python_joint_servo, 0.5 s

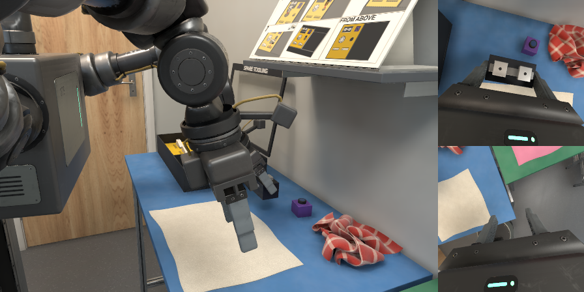R joints 148 61 -125 140 -77 15 -16, 397 -379 212, 26 0 -97, 0 -100 0, 60. L joints 109 -5 -117 98 -71 -18 19, 585 16 88, 57 7 -82, 11 -99 0, 88. Torso joints 645. Base. Camera 288 -730 434, 22 93 -30, 97 -23 1
right.servo_j([2.580, 1.066, -2.190, 2.440, -1.349, 0.260, -0.282])
right.gripper.move(0.060)
left.servo_j([1.900, -0.085, -2.036, 1.713, -1.238, -0.319, 0.338])
left.gripper.move(0.088)
torso.move(0.645)
base.move(0.000, 0.000, 0.000)

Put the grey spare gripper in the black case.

right.servo_j([2.579, 1.066, -2.190, 2.443, -1.348, 0.257, -0.279])
left.servo_j([2.036, 0.298, -2.066, 2.011, -1.205, -0.335, 0.223])
left.gripper.move(0.073)
torso.move(0.646)
